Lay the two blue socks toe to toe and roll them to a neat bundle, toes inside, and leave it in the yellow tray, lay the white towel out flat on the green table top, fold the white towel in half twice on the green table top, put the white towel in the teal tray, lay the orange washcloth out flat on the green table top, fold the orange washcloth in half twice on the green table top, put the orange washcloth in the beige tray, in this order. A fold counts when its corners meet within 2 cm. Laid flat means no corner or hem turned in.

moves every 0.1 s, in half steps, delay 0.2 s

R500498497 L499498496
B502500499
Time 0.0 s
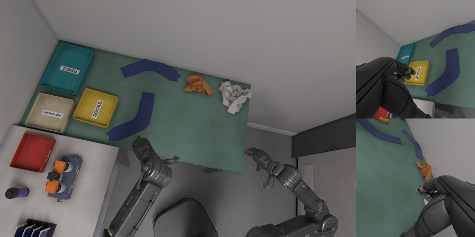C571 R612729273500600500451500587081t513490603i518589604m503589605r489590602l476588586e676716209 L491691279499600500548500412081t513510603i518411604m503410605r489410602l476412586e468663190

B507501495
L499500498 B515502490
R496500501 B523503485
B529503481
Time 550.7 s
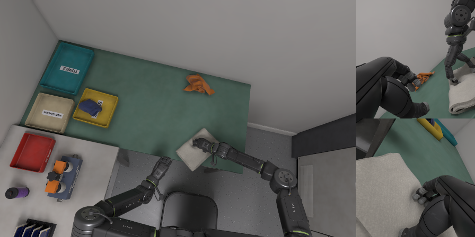C571 R563792298499600501414499550052t512507604i518572605m503573605r489573603l477573592e640717249 L516762272538578549459562433028t513481604i517440605m503441605r490440602l477439591e446685214

R501498486498476501500
R502500487498482501500
hold
hold
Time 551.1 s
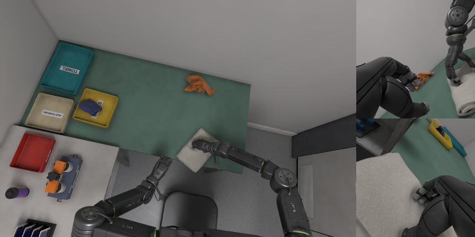C571 R562792296499600501407499537052t512507604i518572605m503573605r489573603l477573592e640716249 L515762272538578549459562433028t513481604i517440605m503441605r490440602l477439591e446685214

hold
hold
hold
R502500496500494500500 L515512484504496502500t500506500i500494500m500494500r500494500l500494500
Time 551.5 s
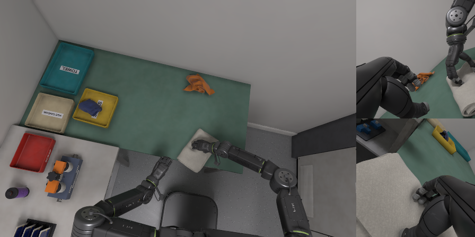C571 R562792295499600500406499533052t511507604i518572605m503573605r489573603l477573592e640717249 L515762272538578549459562433028t513481604i517440605m503441605r490440602l477439591e446685214

R500500494501490502500 L529526470510492502500t500512500i500488500m500488500r500488500l500488500
R499500493501486502500 L541538459515490503500t500512500i500488500m500487500r500487500l500489501
R499498493500484500500 L544542457515488503500m500492500r500492500
R499498493500484500500 L547544457517488504500l501499500
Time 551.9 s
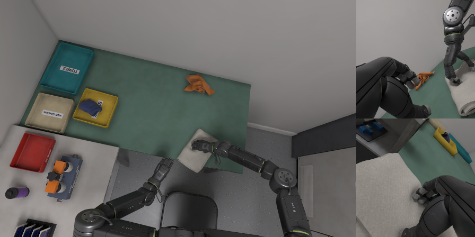C571 R562792295498600500405498530052t512507604i518572605m503573605r489573603l477573592e640717249 L518765270536577552460564434044t512489604i518432605m503432605r490432602l477430592e446690212

R499500493500484500500 L547544460515488503500l500499500
R500500494500484500500 L548544464515488503500
R502500493500484500500 L548542464515488503500
R501500492500484500500 L548542467517488504500
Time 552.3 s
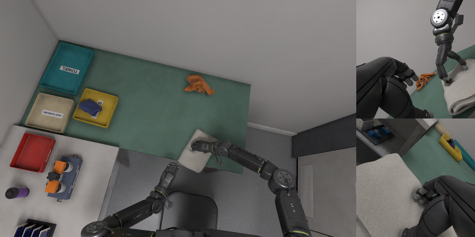C571 R562792294499600500402499522053t512507604i518572605m503573605r489573603l477573592e639718248 L525772264531572562463569438054t512494604i518427605m503427605r490427602l477425592e448707200

R501500492500484500500 L548540467517488504500
R499500493500484500500 L549540471515488503500
R499500493500484500500 L550538473516488500500
L549538474514490498500
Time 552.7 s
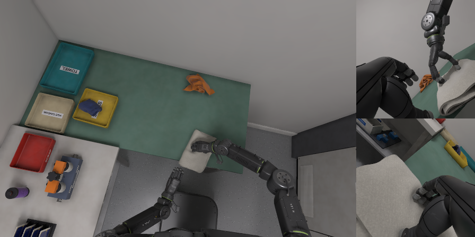C571 R562792293499600500401499513053t512507604i518572605m503573605r489573603l477573592e638719248 L532778259525567570466574442054t512494604i518427605m503427605r490427602l477425592e455722190

L547538475513490500500
L547538478513488500500
L546538479513488500500
L544536481513488500500
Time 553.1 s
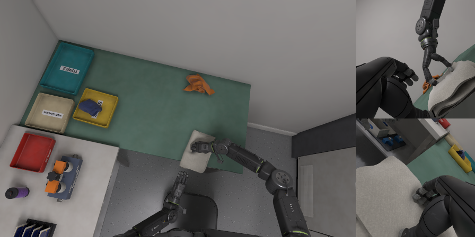C571 R562792293499600500400499508053t512507604i518572605m503573605r489573603l477573592e637720248 L539785255521561577470579446054t512494604i518427605m503427605r490427602l477425592e464734184

L544534481513488500500
L544534483511488498500
L542532485511490498500
L532522488509492498500
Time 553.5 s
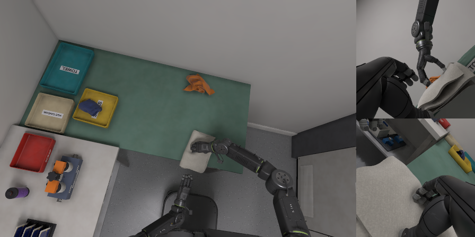C571 R562792293499600500400499508053t512507604i518572605m503573605r489573603l477573592e637720248 L546790252516555582474583450054t512494604i518427605m503427605r490427602l477425592e474742180

hold
hold
hold
L502500499
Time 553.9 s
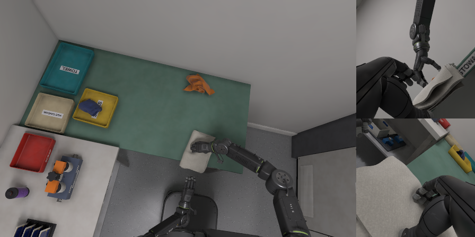C571 R562792293499600500400499508053t512507604i518572605m503573605r489573603l477573592e637720248 L550794251513551585477585453054t512494604i518427605m503427605r490427602l477425592e482748179

hold
L500500500501500502500t500502500i500498500m500498500r500498500l500498499
L503506503509500498500t500508500i500492500m500492500r500492500l500494497
L505514506513500494500t500508500i500492500m500492500r500492500l500493497
L508518512519500492500i500494500r500494500
L509520516521498490500t500503500
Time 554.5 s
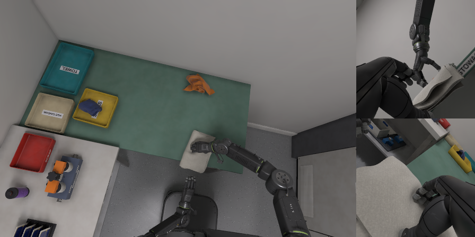C571 R562792293499600500400499508053t512507604i518572605m503573605r489573603l477573592e637720248 L550794251512550586477586454060t512497604i518424605m503424605r490424602l477425592e483748179

L510516523523498490500e545528522
L511512528522498489500e551526517
L509508532516498491500
L507504536
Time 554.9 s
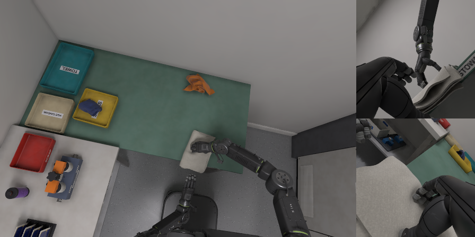C571 R562792293499600500400499508053t512507604i518572605m503573605r489573603l477573592e637720248 L551797254514539591482591464072t512503604i518418605m503419605r489418602l477420590e489752183

L508502540506500498500
L509500547
L511500556
L512498563502500499500
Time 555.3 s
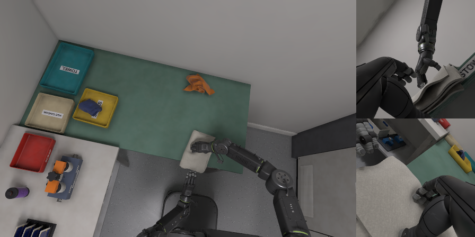C571 R562792293499600500400499508053t512507604i518572605m503573605r489573603l477573592e637720248 L553798260515531594486595471072t512503604i518418605m503419605r489418602l477420590e494755186

L513498568
L513498568503500500500
L510500549
hold
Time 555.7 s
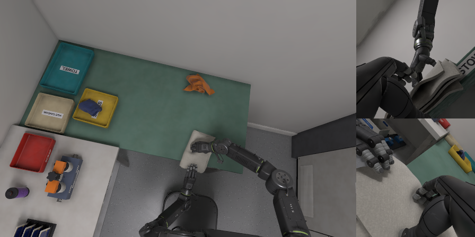C571 R562792293499600500400499508053t512507604i518572605m503573605r489573603l477573592e637720248 L555798270515530594487595472072t512503604i518418605m503419605r489418602l477420590e497757192

hold
hold
hold
L500492497
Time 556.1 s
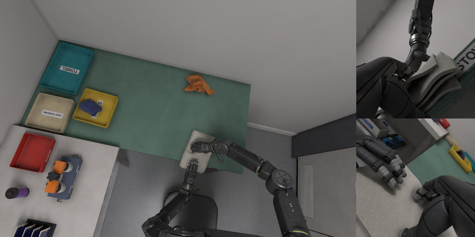C571 R562792293499600500400499508053t512507604i518572605m503573605r489573603l477573592e637720248 L556798276515529594486595473072t512503604i518418605m503419605r489418602l477420590e500758196

L500486494497500500500
L499482493496500501500
L501478492494500502500
L499478493493500504500e482494476
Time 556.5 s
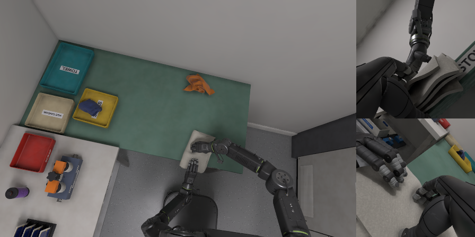C571 R562792293499600500400499508053t512507604i518572605m503573605r489573603l477573592e637720248 L556797276515530594486595472072t512503604i518418605m503419605r489418602l477420590e499757196

L500478494491500505500
L500478494490500503500
L500478494491500505500
L502480496490500506500
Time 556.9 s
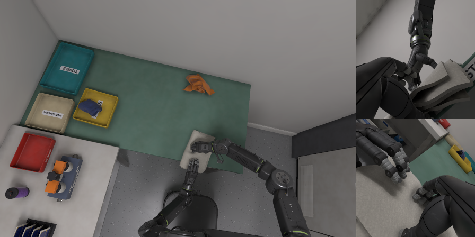C571 R562792293499600500400499508053t512507604i518572605m503573605r489573603l477573592e637720248 L556794275514535593484593467072t512503604i518418605m503419605r489418602l477420590e496756193

L502482496490500506500
L502484499488500505500
L503486500490500503500
hold
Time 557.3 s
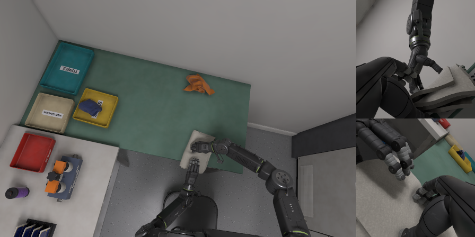C571 R562792293499600500400499508053t512507604i518572605m503573605r489573603l477573592e637720248 L556791274513541590481590462072t512503604i518418605m503419605r489418602l477420590e493755189

L502494499497500503500
hold
hold
hold
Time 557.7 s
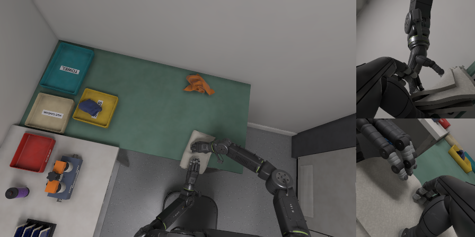C571 R562792293499600500400499508053t512507604i518572605m503573605r489573603l477573592e637720248 L556790274512545589480589458072t512503604i518418605m503419605r489418602l477420590e492754188

hold
Lt500494500i500505500m500505500r500504500l500506502
L499500496l500506502
Lt500495500i500505500m500505500r500504500l500505501
L498500494t500495500i500505500m500505500r500504500l499502500
L498498494t500495500i500505500m500505500r500504500l499500499
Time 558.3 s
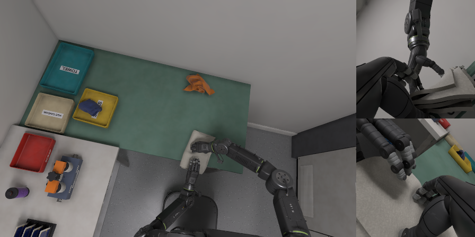C571 R562792293499600500400499508053t512507604i518572605m503573605r489573603l477573592e637720248 L556790274512545589480589458064t512499604i518422605m503423605r490421602l478427592e492754188

Lt500495500i500505500m500505500r500505500l499499499
L500498494t500495500i500505500m500505500r500505500l499498498
Lt500495500i500505500m500505500r500505500
Lt500495500i500505500m500505500r500505500l499497499
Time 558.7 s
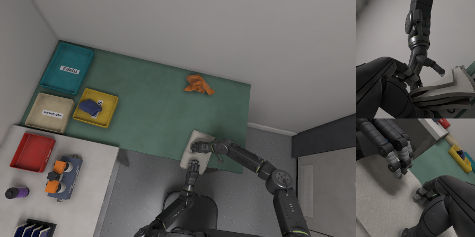C571 R562792293499600500400499508053t512507604i518572605m503573605r489573603l477573592e637720248 L556790274512545589480589458053t513494604i518428605m503428605r490426602l478432593e491754187

Lt500495500i500505500m500505500r500505500l500494499
Lt500496500i500505500m500505500r500505500
Lt500496500i500505500m500505500r500505500
Lt500496500i500505500m500505500r500505500
